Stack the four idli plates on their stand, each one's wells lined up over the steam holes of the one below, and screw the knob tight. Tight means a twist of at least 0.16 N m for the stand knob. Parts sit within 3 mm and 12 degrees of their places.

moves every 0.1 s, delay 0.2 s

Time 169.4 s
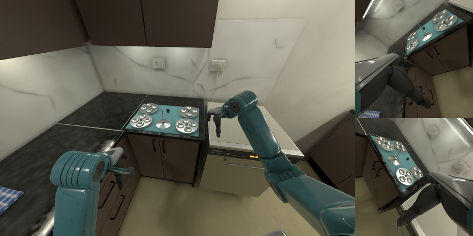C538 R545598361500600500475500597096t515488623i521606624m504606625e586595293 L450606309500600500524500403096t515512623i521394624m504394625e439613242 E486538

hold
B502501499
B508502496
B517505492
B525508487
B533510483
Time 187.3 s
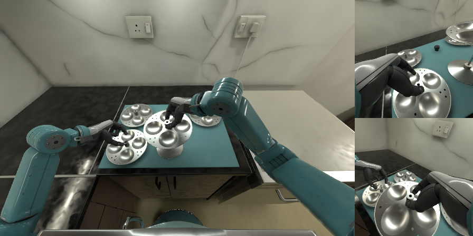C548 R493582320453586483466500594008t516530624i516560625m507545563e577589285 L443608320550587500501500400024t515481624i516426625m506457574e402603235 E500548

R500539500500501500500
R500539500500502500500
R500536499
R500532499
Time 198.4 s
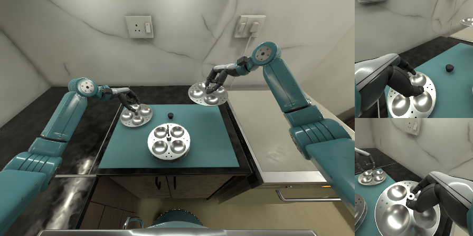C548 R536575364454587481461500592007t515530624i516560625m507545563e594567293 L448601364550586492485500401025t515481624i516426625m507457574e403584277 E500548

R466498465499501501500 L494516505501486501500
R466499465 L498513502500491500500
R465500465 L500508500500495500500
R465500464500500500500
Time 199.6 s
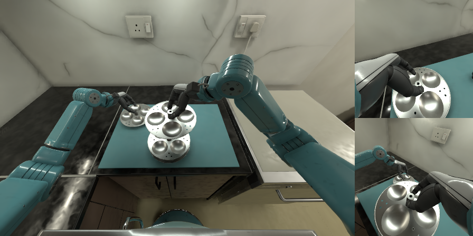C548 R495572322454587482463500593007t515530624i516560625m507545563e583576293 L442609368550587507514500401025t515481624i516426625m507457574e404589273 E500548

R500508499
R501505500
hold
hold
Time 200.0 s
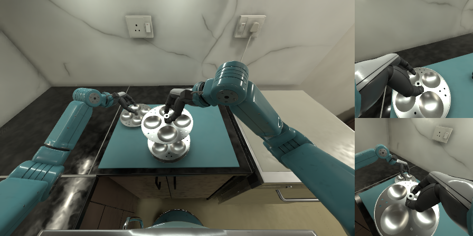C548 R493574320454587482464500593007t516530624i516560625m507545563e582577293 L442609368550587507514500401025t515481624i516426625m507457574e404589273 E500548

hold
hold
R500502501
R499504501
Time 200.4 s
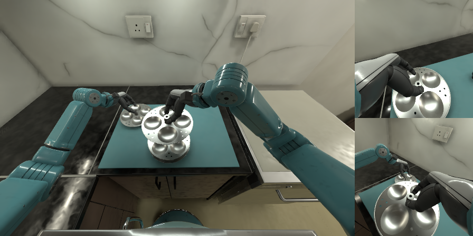C548 R493574320453587482464500593007t516530624i516560625m507545563e582578292 L442609368550587507514500401025t515481624i516426625m507457574e404589273 E500548

R499505500
R500506499
R500507500
R500508500
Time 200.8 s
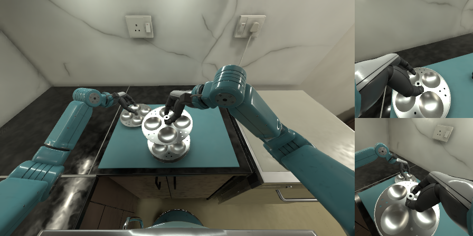C548 R493576320453587482464500593007t516530624i516560625m507545563e582578292 L442609368550587507514500401025t515481624i516426625m507457574e404589273 E500548

R500509500
R500509500t501514496i502487496
hold
hold
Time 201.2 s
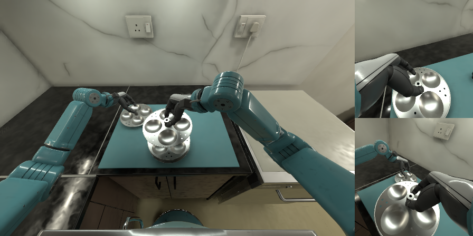C548 R493579320454587482464500593007t516530624i516560625m507545563e583580290 L442609368550587507514500401025t515481624i516426625m507457574e404589273 E500548

R500500500
hold
hold
R500504500
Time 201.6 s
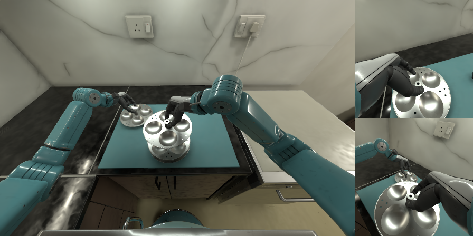C548 R493581320454587482464500593007t515530624i516560625m507545563e583581289 L442609368550587507514500401025t515481624i516426625m507457574e404589273 E500548

R500510500
R501519500
R500526500
R500526500
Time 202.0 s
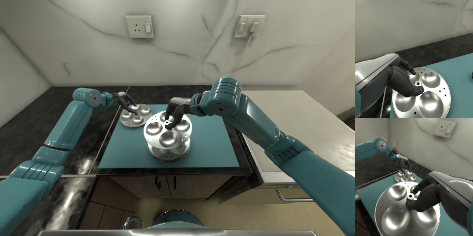C548 R493583320453587482464500593007t515530624i516560625m507545563e583582288 L442609368550587507514500401025t515481624i516426625m507457574e404589273 E500548

R500521500
R500516500
R500510500
R500505500
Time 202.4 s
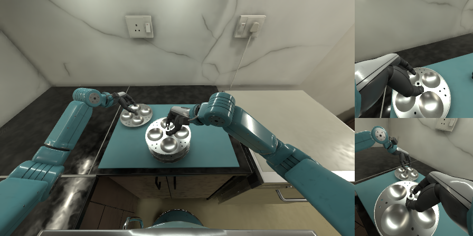C548 R493593320453587482464500593007t515530624i516560625m507545563e585587284 L442609368550587507514500401025t515481624i516426625m507457574e404589273 E500548

hold
hold
hold
R500500500t501511496i502488496 L499506500t500498500i499501500
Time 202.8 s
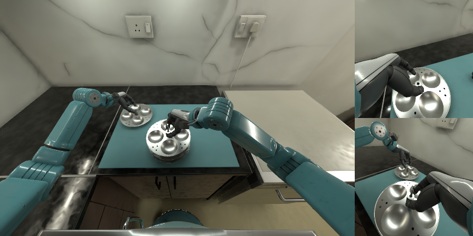C548 R493596320453587482464499593007t515530624i516560625m507545563e586588282 L442609368550587507514500401025t515481624i516426625m507457574e404589273 E500548

R501500501t501505499i501495499 L499512500t500495500i499505500
R505497502t500499500i500501500 L499515500i500505500
R511493505t500499500 L500514500t500496500i500506500
R521488510500498500500t500499500i500502500 L500511500t500496500i500506500
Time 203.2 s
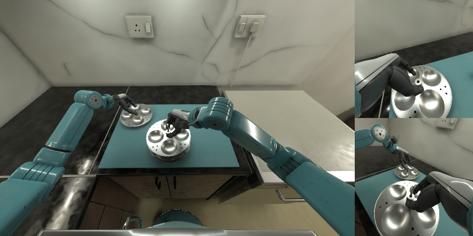C548 R493596320453587482464500593008t515529624i516561626m507545563e586588282 L442612368550587507514500401020t515478624i515429625m507457574e405589273 E500548

R530487515500496500500t500497500i500504500m500500501 L500507500i500505500
R535489521500493500500t500492500i500510500m500499505 L500504500t500496500i500506500
R536493526500490500500t500490500i500512500m500499504 Lt500496500i501506500
R536496528500488500500t500494500m499498507 Lt500496500i501506500
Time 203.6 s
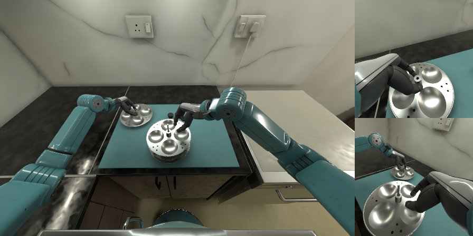C548 R503591325454587481460500592012t515527624i516564625m507545563e592585282 L442616368550587507514500401013t515474624i515435626m507457574e405591272 E500548

R534498526500488500500t500497500m499500506 Lt500496500i500502500
R525498519500491500500m500500506 Lt500497499i500505498
R516499512500494500500 Lt501492498i502510497m500500497
R508500506i499500500m500500502 Lt501487496i502515495
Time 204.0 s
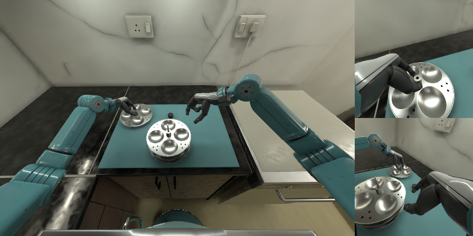C548 R518590336458587473445500584024t515520624i516574626m506543571e600578283 L442616368550587507514500401009t515471625i515439626m507457574e405591271 E500548

Lt501486496i502514495m500500497
R500500500500500500500 Lt501485496i502515495m500500497
Lm500500497
Lm500500497
Rt500497501i501504501m500500504 Lm500500497
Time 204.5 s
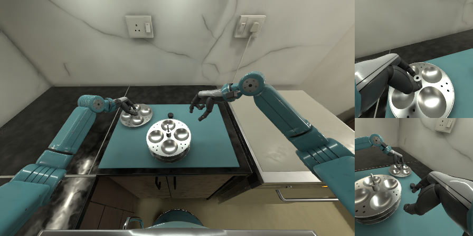C548 R521590338459587471442500582025t515519624i515575626m506543574e601577283 L442616368550587507514500401007t515470624i516440625m507456571e405591271 E500548

Rt500487502i502513502m499505523
Rt500477500i505522500m498527543 Lm500500497
Rt500476499i506524498m500549543
Rt500481497i506515498m501556526 Lm500500497
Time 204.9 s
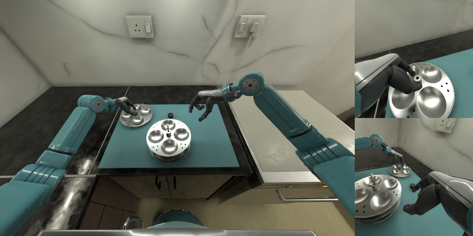C548 R521590338459587471442500582032t515514625i516580627m506543582e601577283 L442616368550587507514500401007t515470624i516441626m507456567e405591271 E500548

Ri504509498m502535508
Rm501518500
Lm500499499
hold
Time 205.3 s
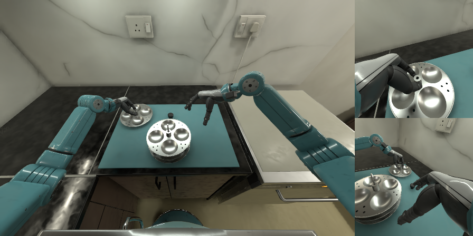C548 R521590338459587471442500582096t515489623i523604625m506600626e600577283 L442616368550587507514500401007t515470624i516441626m507456564e405591271 E500548

Rt500508501i501497501m500496500 L500499500
R499501502501498499500t500514501i500492501m500490500 L500495500
R499502504501496498500t500516501i500489501m500487500 L500488500
R497504507503493496500t500514500i500488500m500488500 L500477500500503500500
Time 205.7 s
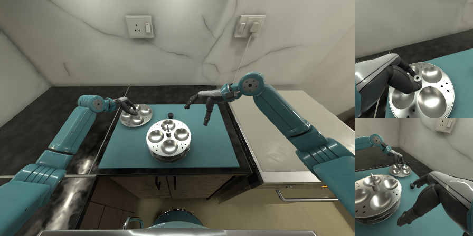C548 R521590338459587471442500582096t515490623i524605625m506605625e600577283 L442616368550587507514500401007t515470624i516441626m507455563e405591271 E500548

R496506509505490494500t500506500i500490499m500488500 L500466500500506500500
R495508511506487493500t500507500i500490500m500490500 L500456501500510500500
R494508513506486494500i500495500m500495500 L500449501500513500500
R494509513507486494500t500502500i500499500m501500500 L501446500500516500500
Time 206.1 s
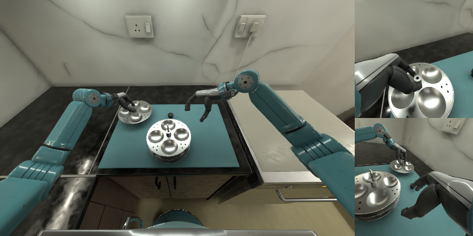C548 R520592341467590471434500575067t515507624i524590625m506589625e597575287 L442607368550587505510500401007t515470624i516441626m507455563e404588274 E500548

R494509513508486494500t500505500i500498500m500499500 L504447498500517500500
R495509513509485494500t500501500m500498500 L511453491500518500500
R495508513509485494500t500503500 L518460484500518500500
R495509513509486494500t500508500i500495500m500495500 L526471477500518500500
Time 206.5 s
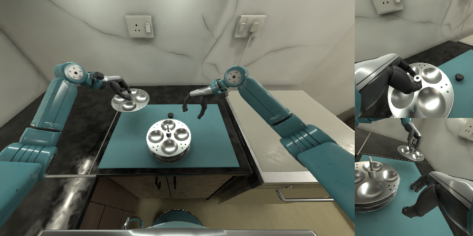C548 R518595346481595475420500560058t515511624i523585625m507584625e590572292 L442586368549587494488500401007t515470624i516441626m507455563e402576283 E500548

R495508513509486495500t500499500i500499500m500499500 L532480472499518499500
R495509513509485496500 L535489468499517499500
R495509513509485497500m500502500 L536496467500515500500
R495509511509487497500 L537500466500514500500t503485496
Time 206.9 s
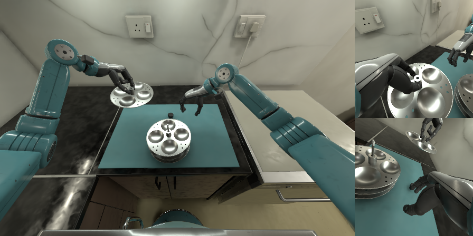C548 R517599352493599485409500541049t515517624i523581625m506580625e583569296 L453572358546587481463500407007t515470624i516441626m507455563e404571288 E500548

R496507510508489498500 L537500467499514500500
R497505507506492499500 L536500467499514499500
R499503504504495499500 L536500466499514499500
R499501502 L536500466500514500500
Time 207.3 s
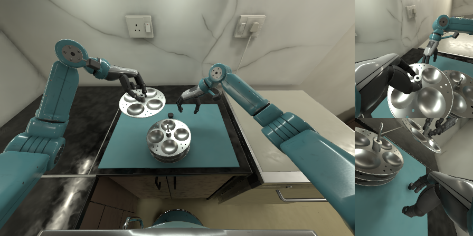C548 R515603358499600496402500522055t515512624i523582625m506582625e578568299 L468571344541587472444500417007t515470624i516441626m507455563e408575288 E500548

R500500501501499500500 L536500467500514500500
L532500471500513500500
L527500475499511500500
L519500482499508499500
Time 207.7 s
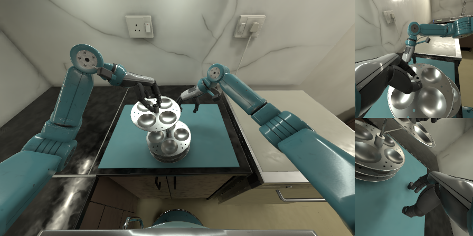C548 R514604359500600500401500517055t515512624i523582625m506582625e576567299 L483572329534587464428500431007t516470624i516441626m507455563e414578289 E500548

L512500489500505499500
L506505495
L502509499
L500507500
